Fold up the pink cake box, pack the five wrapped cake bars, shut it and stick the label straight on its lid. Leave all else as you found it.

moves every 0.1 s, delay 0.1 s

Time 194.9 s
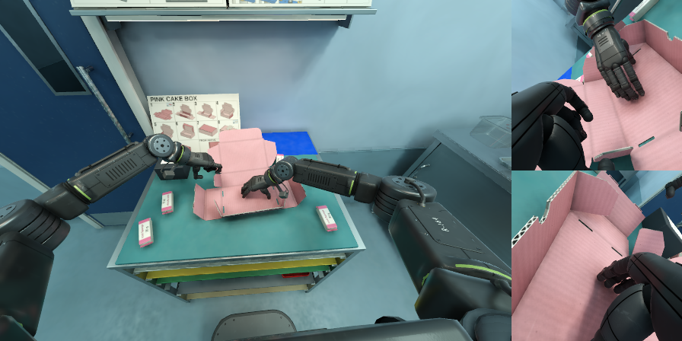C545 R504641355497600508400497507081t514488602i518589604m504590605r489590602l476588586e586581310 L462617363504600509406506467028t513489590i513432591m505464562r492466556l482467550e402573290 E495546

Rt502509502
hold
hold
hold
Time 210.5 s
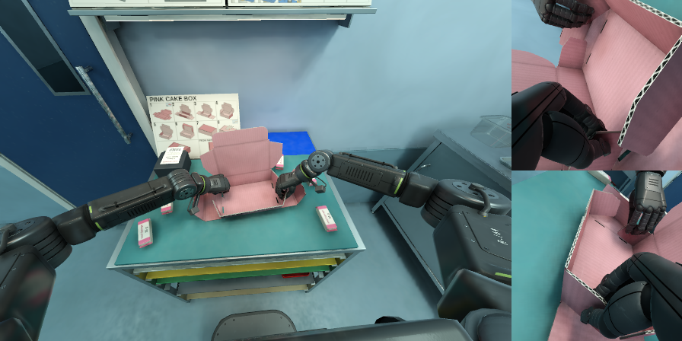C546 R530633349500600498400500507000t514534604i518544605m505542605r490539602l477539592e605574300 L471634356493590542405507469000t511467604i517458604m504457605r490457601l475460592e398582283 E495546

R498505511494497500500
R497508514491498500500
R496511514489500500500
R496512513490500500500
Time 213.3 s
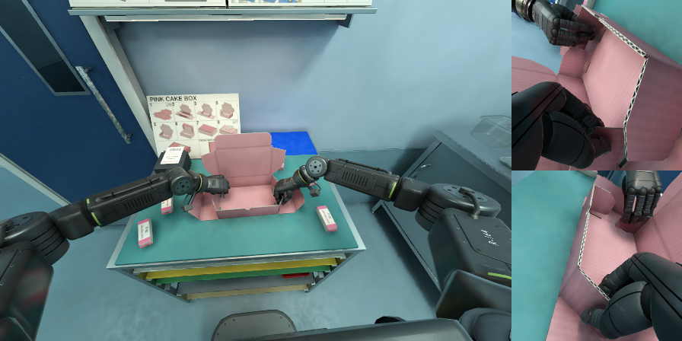C546 R528638346496598483402500522000t513534604i517544605m502542605r489539602l477539592e604577300 L471635356500591542401507485000t513465603i517456605m504458605r490458600l477459592e398579284 E495546

L491504496502498504500t504465477m501511494r500501500l500501499
L484504494506496508500
L478505494513496509500
L477506496518497508500r500503498l503503499
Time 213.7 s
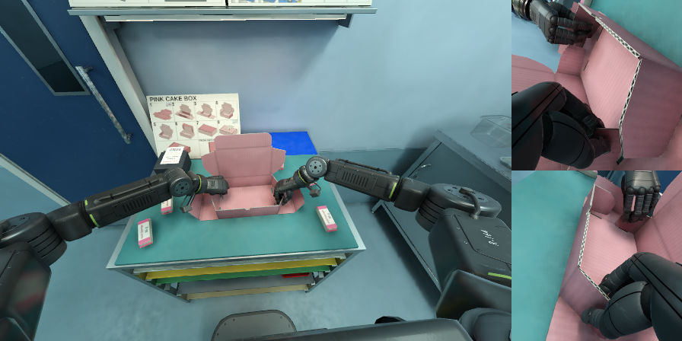C546 R528638345496598483402500522000t514534604i517545605m502542605r489539601l477539592e604577300 L468635355495589545401503483000t511466603i517457604m502457605r490456602l475457592e396579281 E495546

L482506497522498506500i499521488m503513493r500505498l505504498
Rt501534478i498477487r501499500 L489506498524499505500
Rt500533479r501499500 L495506498525499504500
L497505498524499504500i499518489r502509496l503501499
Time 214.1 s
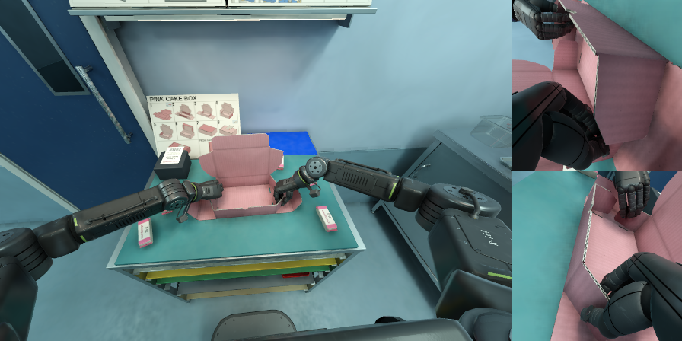C546 R528638345496598483402500522000t515535603i518546605m503540605r491536600l477539592e604577300 L464636354488576564402500482000t509467604i517459603m502455606r489454603l477458591e393585274 E495546

L498507498518499503500
L499509499t508463476i499518490m503515491l500499500
L501510499
L504512499
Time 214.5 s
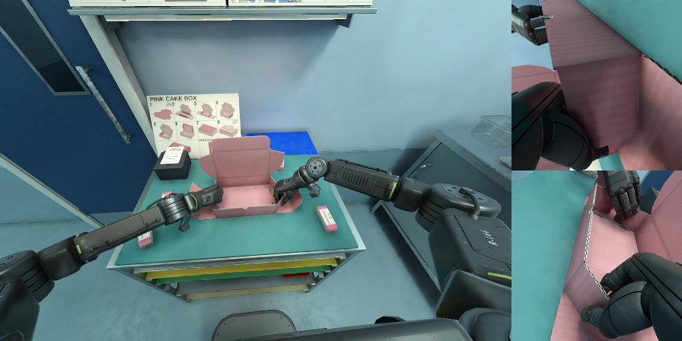C546 R528638345496598483402500522000t515535603i518546605m503540605r491536600l477539592e604577300 L464637354487563577402500483000t508467603i517459603m502455606r490454603l479458591e394591269 E495546

L509512499
R500501499500500500500 L513513499t511462476i499516491m502514492r500506497l499500500
Rt499533479r500498498 L514514499
L512515500
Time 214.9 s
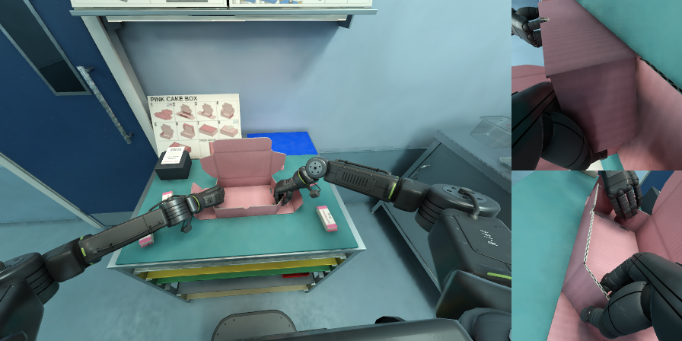C545 R529638346496598483402500522000t515534604i518545605m503540605r491537601l478539592e604577300 L466638355487562577401500483000t506468603i517461603m503457605r489455602l478458591e396592270 E495546

Ri498478488l497502500 L510515500
hold
Ri498480489r501495497l492504502
Rt501535478l490505502
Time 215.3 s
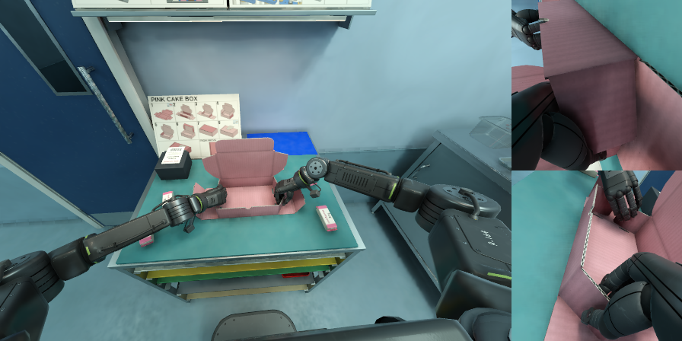C545 R529638346496599483403500522000t513534604i517544605m503541605r490538601l482538590e604577301 L467638355488562577401501484000t505468603i517461603m504458605r489456602l477458591e396593271 E495546

hold
Rl488503501
Rl486504502
hold
Rl484504502
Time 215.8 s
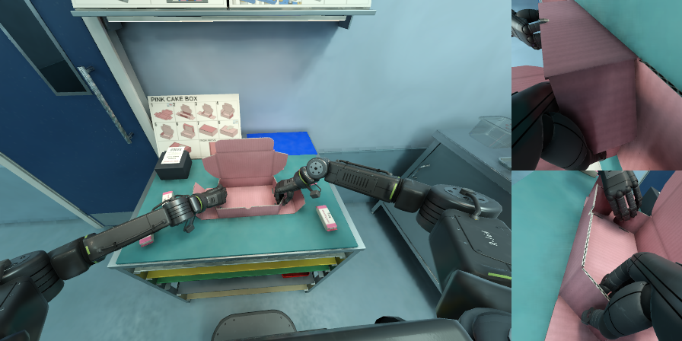C545 R529638346496599484403500522000t513534604i517544605m503541605r490538601l482540591e605577301 L467638355488563577401501484000t505468603i517461603m504458605r489456602l477458591e396593272 E495546

L505513502
Rt500527486i499484493m502491495r501496498l488502501 L504512503
Rt499510497i500494498m501497499r500499499l497500500 L504511504
Rt500499500i500501500m500501500r500501500l500500499 L504510504
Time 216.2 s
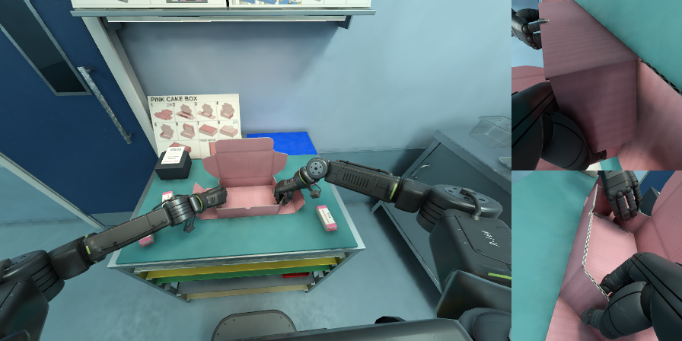C545 R529638346496599484403500522000t513533604i517544605m502541605r490538601l481540591e604577301 L467638355488563577401501484000t505468603i517461603m504458605r489456602l477458591e396593272 E495546

Rt500499500r500502500l500502500
R500500501t500502499i500500499m500499499r500499500l501500500
R501489501t500502500i500500499m500500499r500499500l499500500e502491502
R501476501t501499499i500503500m500503500r500502500l499502500
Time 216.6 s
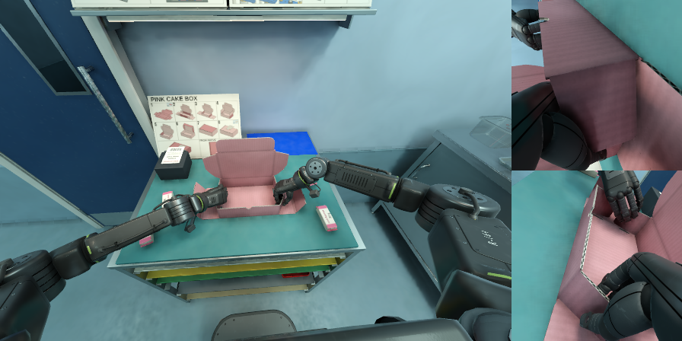C545 R528638346496598483402500522001t513530604i517545605m502542605r490539601l481541591e604577301 L468638355487563577401500484000t506468603i517461603m504458605r489456602l477458591e396593271 E495546

R500462501t501493500i500510501m500513500r499516502l497512500
R503454502501500500500t500497499i500504501m501507500r500513501l498510500
R517454506505498504500t499494500i500507500m501509500r500509500l498511500
R533461511510495508500t499497500i500503500m501503500r500504499l499507500
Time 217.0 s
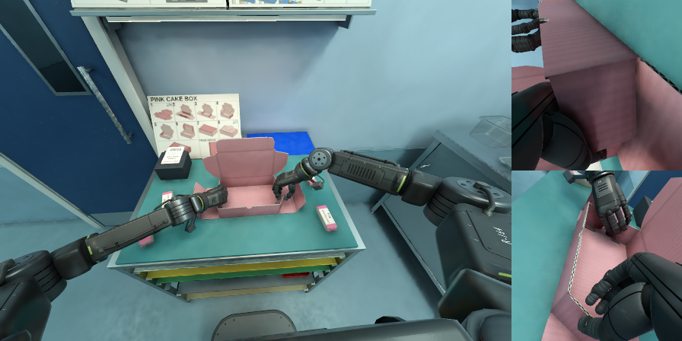C545 R529626346496599484402500522013t513526604i517552605m503551605r490552602l479550591e606572301 L468638355487562577401500483000t506468603i517461603m504458605r489456602l477458591e397593271 E495546

R547478515515493512500t500492500i500509500m500508500r500508500l499509501
R552493516516492514500t500488500i500512500m500512500r500510500l499512501
R540502513513494511500t500484500i500516500m500516500r500515500l499516500
R524504508t500482500i500517500m500517500r500518500l500515499
